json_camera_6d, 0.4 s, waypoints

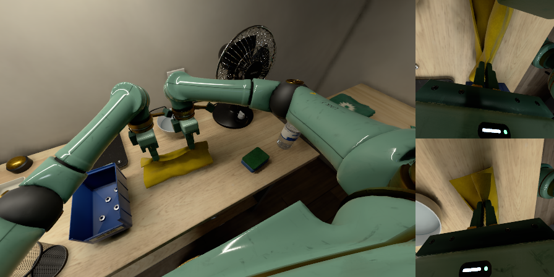R -61 21 577, 9 77 63, 41 54 -73, 6. L -178 59 543, 9 77 64, 42 55 -72, 4. Base. Head -25 50. Camera 555, 0 -64 -77
{"right": {"position": [-0.061, 0.021, 0.577], "rotation": [0.906, -0.326, 0.270, 0.413, 0.541, -0.732], "gripper": 0.006}, "left": {"position": [-0.178, 0.059, 0.543], "rotation": [0.906, -0.327, 0.270, 0.415, 0.555, -0.721], "gripper": 0.004}, "base": [0.000, 0.000, 0.000], "head": [-0.437, 0.871]}

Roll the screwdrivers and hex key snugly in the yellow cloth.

{"right": {"position": [-0.049, 0.033, 0.549], "rotation": [0.906, -0.326, 0.269, 0.408, 0.508, -0.759], "gripper": 0.006}, "left": {"position": [-0.165, 0.068, 0.512], "rotation": [0.907, -0.324, 0.270, 0.408, 0.512, -0.756], "gripper": 0.000}, "base": [0.000, 0.000, 0.000], "head": [-0.436, 0.871]}
